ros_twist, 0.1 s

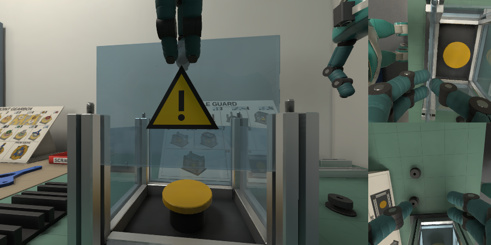R 420 -273 240, 0 -1 -100, -100 0 0, 43, tips 0 -30 145, 12 30 146, -12 30 147. L 327 24 255, -5 0 -100, 100 0 -5, 0, tips 0 8 144, 12 -8 146, -12 -8 146. Base. Head 6 0. Camera 191 9 177, 100 10 0, 10 -100 0

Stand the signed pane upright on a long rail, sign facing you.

right_twist: {linear: {x: 0.000, y: 0.000, z: 0.000}, angular: {x: 0.00, y: 0.00, z: 0.00}}
right_gripper: {position: 0.044}
right_thumb: {thumb_x: 0.000, thumb_y: 0.000, thumb_z: 0.000}
right_index: {index_x: 0.000, index_y: 0.000, index_z: 0.000}
right_middle: {middle_x: 0.000, middle_y: 0.000, middle_z: 0.000}
left_twist: {linear: {x: 0.000, y: 0.000, z: -0.024}, angular: {x: 0.00, y: 0.00, z: 0.00}}
left_gripper: {position: 0.000}
left_thumb: {thumb_x: 0.000, thumb_y: 0.000, thumb_z: 0.000}
left_index: {index_x: 0.000, index_y: 0.000, index_z: 0.000}
left_middle: {middle_x: 0.000, middle_y: 0.000, middle_z: 0.000}
cmd_vel: {linear: {x: 0.000, y: 0.000}, angular: {z: 0.00}}
head: {pan: 0.00, tilt: 0.00}
